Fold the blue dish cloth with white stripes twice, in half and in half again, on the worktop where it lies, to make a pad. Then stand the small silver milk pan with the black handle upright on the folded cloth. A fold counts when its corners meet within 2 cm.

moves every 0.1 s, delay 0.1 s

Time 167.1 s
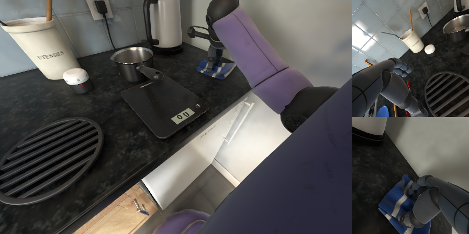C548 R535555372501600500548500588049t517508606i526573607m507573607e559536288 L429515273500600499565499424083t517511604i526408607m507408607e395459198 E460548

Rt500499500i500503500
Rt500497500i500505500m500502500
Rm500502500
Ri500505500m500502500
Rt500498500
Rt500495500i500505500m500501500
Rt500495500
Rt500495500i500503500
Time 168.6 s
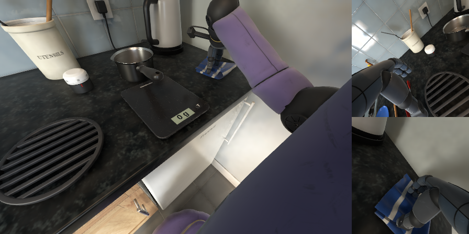C548 R535555372501600500548500588057t517505606i526577606m507577606e559536288 L429515273500600499565499424083t517511604i526408607m507408607e395459198 E460548

Rt500504500i500495500m500497500
Ri500496500m500497500
hold
Ri500497500m500498500
hold
Rm500499500
Rt500498500i500501500m500501500
R500500499500500501500t500493500i500505500m500506500
R499500499500498501500t500488500i500510500m500510500
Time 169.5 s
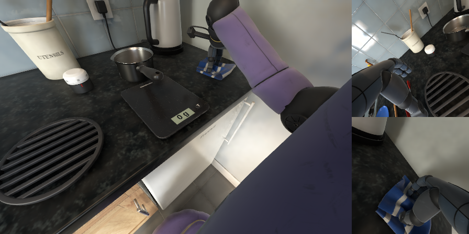C548 R535555372501600500548500588042t517512606i526570606m507570606e559536288 L429515273500600499565499424083t517511604i526408607m507408607e395459198 E460548

R498499499500494501500t500489500i500510500m500510500
R496499500500491500500t500492500i500508500m500508500
R495500500500490500500i500506500m500506500
R494500499500488500500
R493499499500486500500
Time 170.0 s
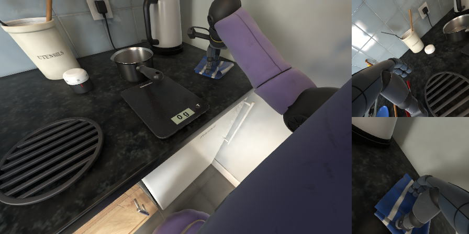C549 R535559371500600500540500592065t517501606i526581606m507581606e562540286 L430519273500600499564499423083t517511604i526408607m507408607e396463198 E460548

R492499499500485500500t500499500i500499500m500499500
R492499499500485500500t500506500i500494500m500496500
R495499499500490500500t500512500i500489500m500494500
R498499499500496500500t501515500i500488500m500493500
Rm500494500
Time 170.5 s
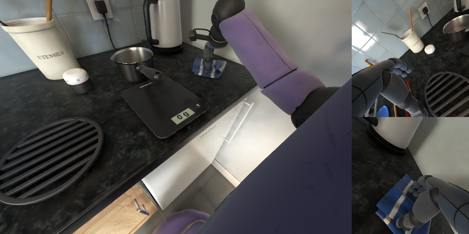C549 R531559371500600500515500599059t517505606i526579606m507579606e566540287 L430519273500600499564499423083t517511604i526408607m507408607e396463198 E460548

Rt500505500i500492500m500496500
R501500499t500501499m500496500
Rm500497500
Ri500496500m500497500
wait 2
Rt499497500i500501500m500501500
Rt499493500i500505500m500505500
Rt499492500i500506500m500506500
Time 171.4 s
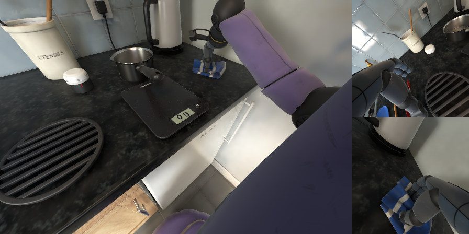C549 R531559371500600501514499599040t517514605i526569606m507569606e566540287 L430519273500600499564499423083t517511604i526408607m507408607e396463198 E460548

Ri500506500m500506500
Ri500505500m500505500
hold
hold
Rt500497500i500504500m500504500
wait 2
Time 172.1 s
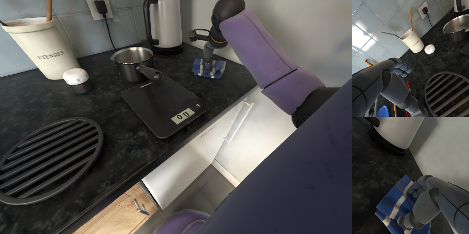C549 R531559371500600500514500599056t516505605i526577606m507577606e566540287 L430519273500600499564499423083t517511604i526408607m507408607e396463198 E460548

hold
Rt501498500i500503500m500503500
hold
Rt500496500i500504500m500504500
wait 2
Ri500501501m500501501
R501498499
R501496499
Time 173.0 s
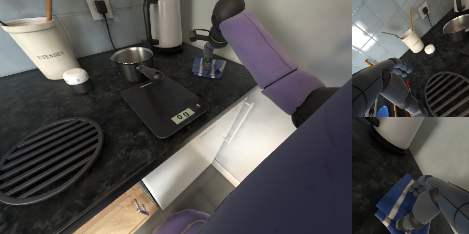C549 R531559371500600500514500599067t517500605i526583606m507583606e566540287 L430519273500600499564499423083t517511604i526408607m507408607e396463198 E460548

R501491499
R500485500t500503501m500501500
R500480500t501508501i500496500m500498500
R500475499t501513501i500492500m500496500
R501477499t500499500i500501500m500501500
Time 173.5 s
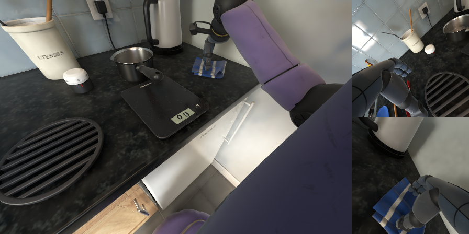C548 R529551372500600500514500599067t516501606i526583607m507583607e564535290 L429515273500600499565499424083t517511604i526408607m507408607e395459198 E460548

R501486499t500493499i500500499m500500499
hold
hold
hold
R500499502502503497500t500501500i500499500m500499500
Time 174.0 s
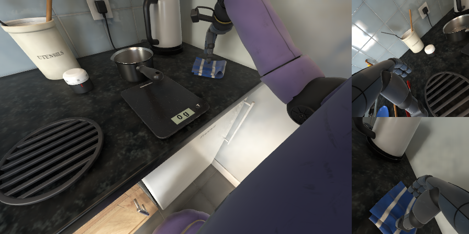C548 R529544372500600500514500599065t517500606i526581606m507581606e563534292 L429515273500600499565499424083t517511604i526408607m507408607e395459198 E460548

R501499505503507493500
R501499508504510490500t500507500i500495500m500497500
R501500509505511489500t500504500m500496500
R501500509505511489500t500510500i500493500m500496500
R501500509505511489500t500502500i500496500m500496500
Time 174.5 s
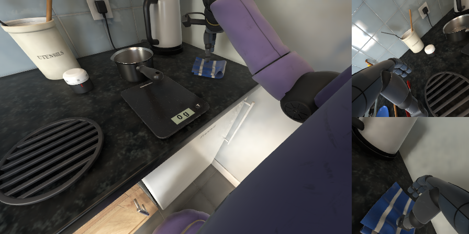C548 R530544376513599505526492596058t517504606i526578606m507578606e560533294 L429515273500600499565499424083t517511604i526408607m507408607e395459198 E460548

R501500509505511488500t500507500i500495500
R501500509505512488500t499500500i500498500m500498500
R502500509505512488500t500505500i500497500m500498500
R502500509505511489500t500499500i500500501m500500501
R501500510506511489500t500504500i500497500m500498500
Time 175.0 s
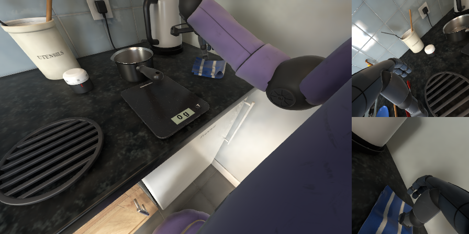C548 R531545381536593508543476587048t517509606i526573606m507573606e553528299 L429515273500600499565499424083t517511604i526408607m507408607e395459198 E460548

R501500510505511488500t500501500i500496500m500496500
R502500509505511488500t500507499i500494499m500497499
R502500509505510489500t500501500i500497500m500497500
R501500507504509492500t500506500i500496500m500498500
R501499505503507494500t500498500i500499500m500499500
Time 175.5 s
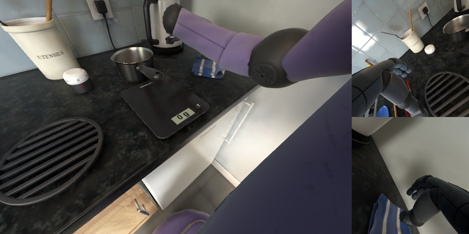C548 R532546387557582506552458574039t517514605i526569606m507569606e543520306 L429515273500600499565499424083t517511604i526408607m507408607e395459198 E460548

R501498502502503496500t500498500
Ri500501500m500501500
hold
hold
R498499492500501506500t500501500
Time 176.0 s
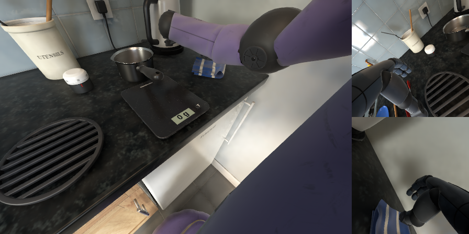C548 R533546389562578505554453570039t517513605i526568606m507568606e539515308 L429515273500600499565499424083t517511604i526408607m507408607e395459198 E460548

R494500484499501513500t500507500i500496500m500498500
R492500478499501516500t500505500m500495500
R492500477499501518500t500510500i500490500m500490500
R492500477499502518500t500504500i500495500m500495500
R491500477499502518500t500508500i500491500m500491500
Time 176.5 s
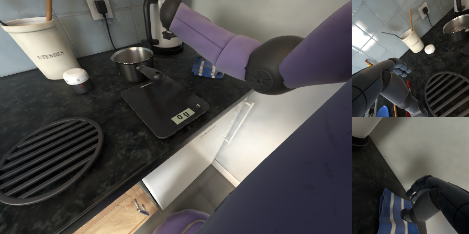C548 R528547380540592503565469569025t517520606i526561606m507561606e542523302 L429515273500600499565499424083t517511604i526408607m507408607e395459198 E460548

R491500477499501519500t500504499i500496499m500498500
R492501477499501519500t501512497i500491497m500495499e504512484
R492504478499502517500t500502500i500495500m500495500
R493507481499502514500t500500501i500497501m500497501
R495511486499501511500t499499501i500497501m500497501
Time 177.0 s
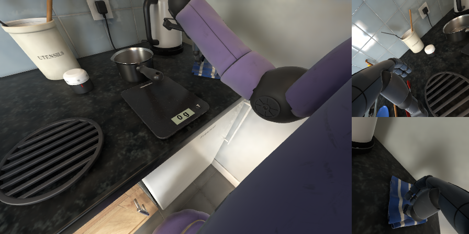C548 R522549368508600501573494568009t517529604i526553606m507553606e544530293 L429515273500600499565499424083t517511604i526408607m507408607e395459198 E460548

R497512492499500506500t500502501i500496501m500496501
R499511496500500503500t500504500i500495500m500495500
R500510498t500504500i500495500m500495500
R501505499t500505500i500494500m500494500
Ri500495500m500495500
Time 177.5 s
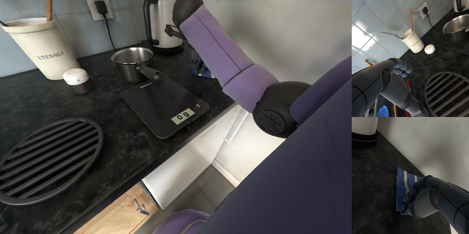C548 R521555365499600500574500567001t517531605i526547607m507547607e545534287 L429515273500600499565499424083t517511604i526408607m507408607e395459198 E460548

R501500499t500504500i500495500m500495500
Rt500505500i500496500m500496500
Rt500506500
Rt500507499
R501500499499499500500t500508499i500497499m500497499
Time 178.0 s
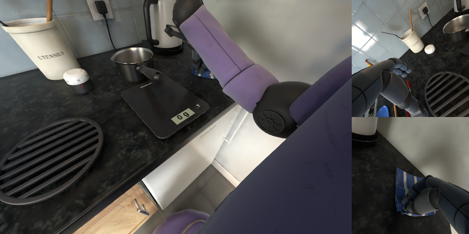C549 R522559364499600500574500567000t517533607i526543608m507543608e546537286 L430519273500600499564499423083t517511604i526408607m507408607e396463198 E460548

R502500497499496499500t501516493i500488494m500492496
R503500494500493499500t503527487i500481489m500488494
R504500491500489499500t504534482i500478485m500486492
R505500489500486500500m500488493
R506500489500484500500t504532484
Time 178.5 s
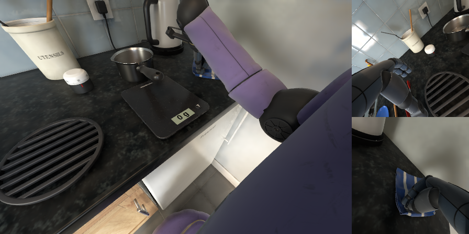C548 R522555364500600500567500574000t517537606i526540607m507540607e548535286 L429515273500600499565499424083t517511604i526408607m507408607e395459198 E460548

R507500489500484500500e523508493
R508500489499484500500e527506496
R508500489499483500500e527505495
R509500490500483500500
R509500491500483500500
